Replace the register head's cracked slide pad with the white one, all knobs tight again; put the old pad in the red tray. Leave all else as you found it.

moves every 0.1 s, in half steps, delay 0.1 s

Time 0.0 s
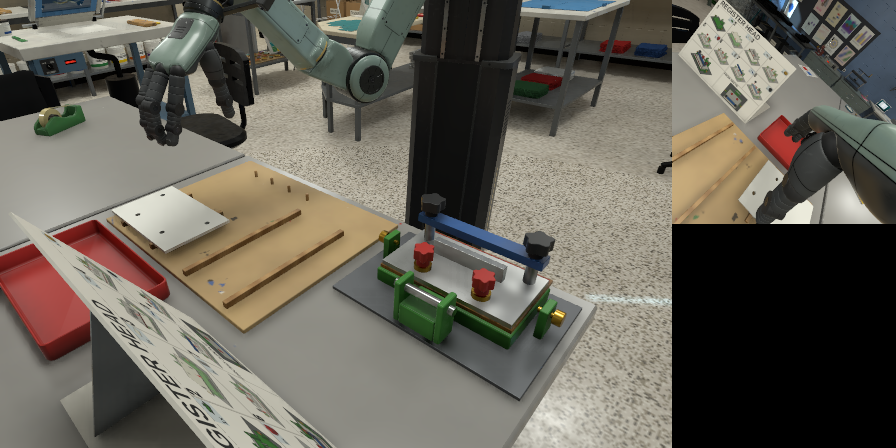C532 R443561429500600500449500414115t519487648i527625649m505626650r484626645e512559488

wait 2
Ri501500500m501500500r500488501
Ri502500500m502500500r500451492
Ri503500500m502500500r502431465
Rm502500500r503444438
Rr504476447
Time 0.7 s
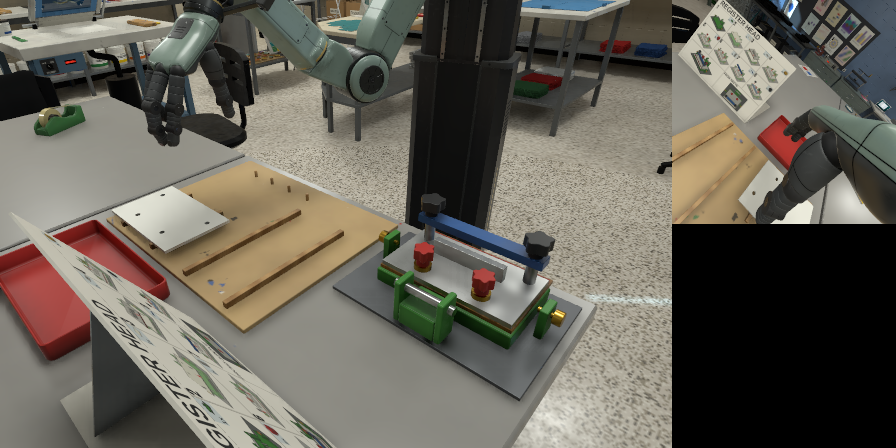C532 R443561429500600500449500414115t519487648i530625649m507626650r484560621e512559488

hold
Rr500499493
Ri500499500r500500498
R512502497t500504501i500494501m500496500
R532506493500504500500t500507501i500491501m500493500
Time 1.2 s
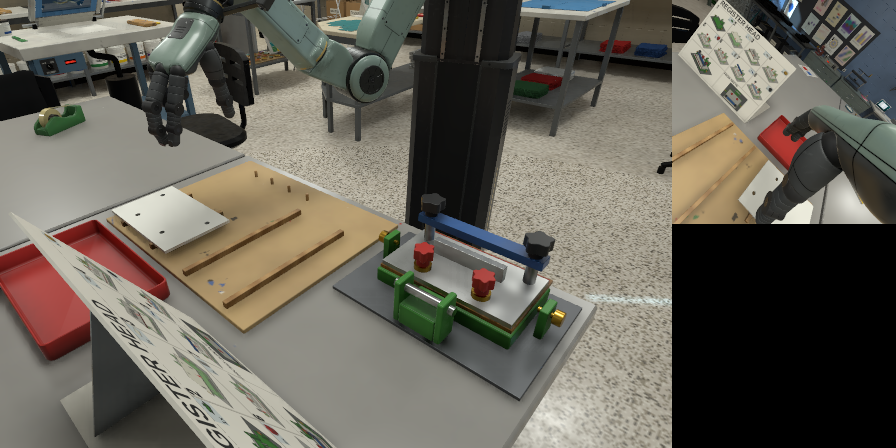C532 R444561428500600500449500414115t520488648i530622650m508625650r487549580e513559488

R556510487500508500500t500509501i500490500m500490500
R576514481500514500500t500510500i500490500m500490500
R589518479500518500500t500510500i500490500m500490500
R596520478500520500500t500510500i500490500m500490500
R597520477502522499500t500510500i500490500m500489500
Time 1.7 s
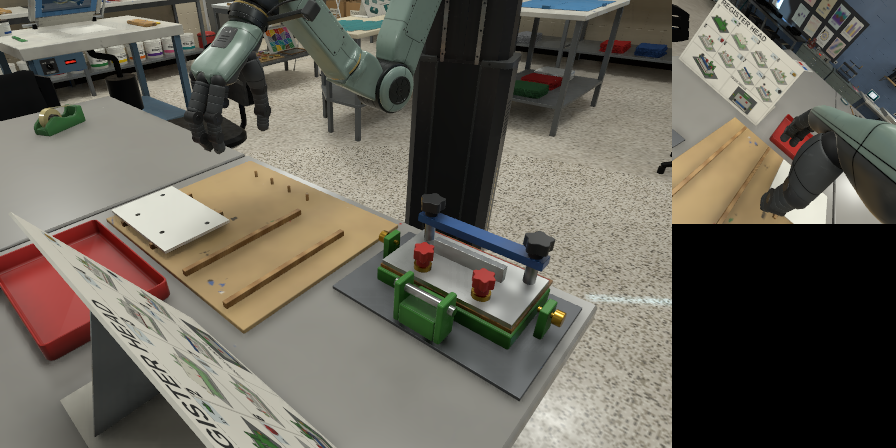C532 R462565424500600500439500421086t520503649i530606650m508610650r487549580e525565488

R597518477502522499500t500511500i500490500m500489500
R597518477500520500500t500511500i500490500m500489500
R597520477499520498500t500510500i500495500m500495500
R598520478499520498500t500503500i500497500m500495500
R598520478502520499500t500502500
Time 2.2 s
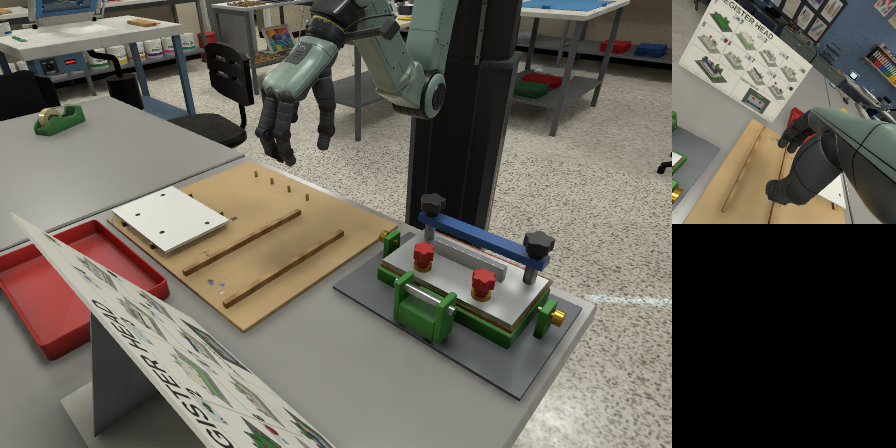C532 R492571418499600500422499437056t520519649i530593650m508595650r487549580e547571493

R597520477502520499500t500503499i500496499
R596520475501520497500t501516497i500491498m500492498r500500497
R596520478499520498500t499500500i501500500m500499500r500499500
R596520478499520498500t499496501i500504501r500500501
R589516479501516497500i500505501
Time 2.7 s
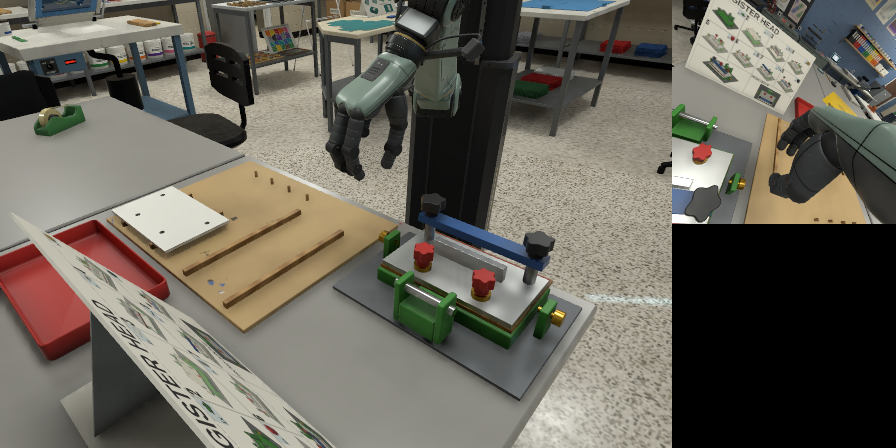C532 R516576412499600500412499453045t520525648i531588649m508590649r487548579e555572496

R576514481
R563514483501502497500
R551510486
R532506493
R513502498
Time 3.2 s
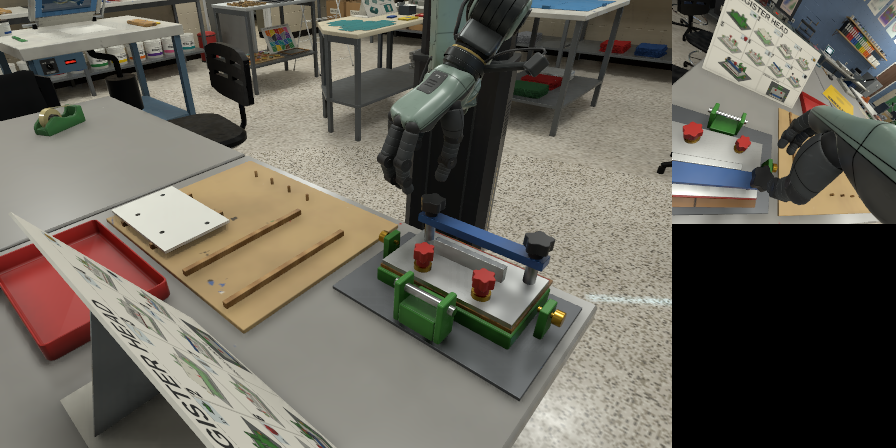C532 R534579408500600500409500458051t519521649i531591650m508591650r487549580e560572494

hold
hold
hold
R500502500
R508514502
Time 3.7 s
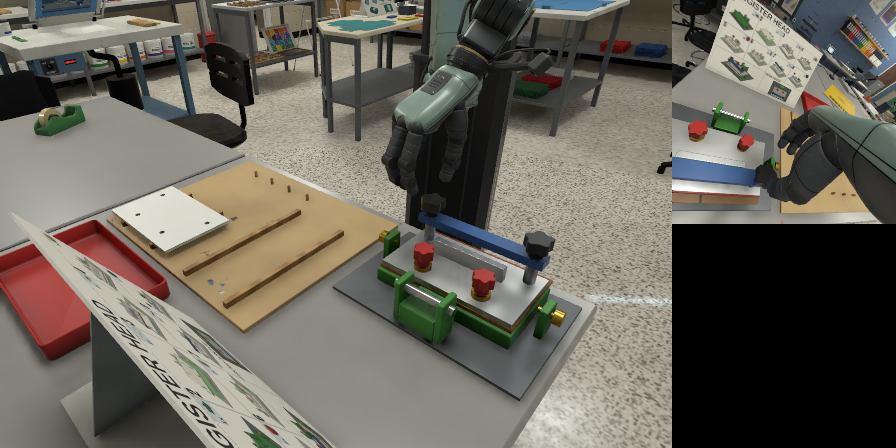C532 R535579408500600500409500458051t519521649i531591650m508591650r487549580e560572494

R517526503501500502500
R517534503
R510538501
R503532501
R500524500
